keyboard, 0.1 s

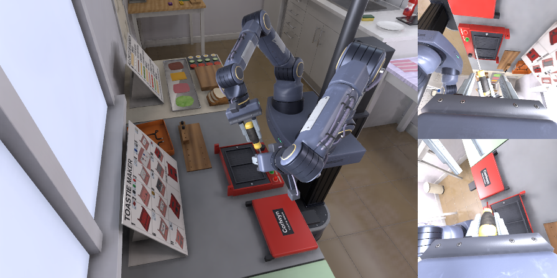R 150 613 661, 39 85 -35, -90 43 3, 29. L 168 589 535, -15 70 70, -98 0 -20, 56. Base. Camera 1691, -1 69 73, 100 1 0

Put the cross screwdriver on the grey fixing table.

R> f1 w2 e3 l1 x29 L> a2 r1 w8
